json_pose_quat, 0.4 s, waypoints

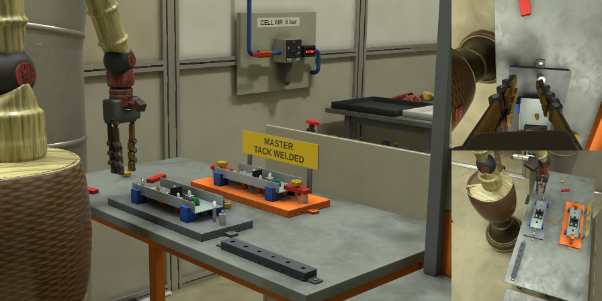R 364 193 101, 1 -3 -100, 94 33 0, 36. Base. Camera -263 -1592 530, 45 87 -20, 89 -46 0
{"arm": {"position": [0.364, 0.193, 0.101], "rotation": [0.012, 0.577, 0.817, -0.009], "gripper": 0.036}, "base": [0.000, 0.000, 0.000]}

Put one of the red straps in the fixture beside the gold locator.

{"arm": {"position": [0.309, 0.343, 0.060], "rotation": [0.001, 0.515, 0.857, -0.002]}}
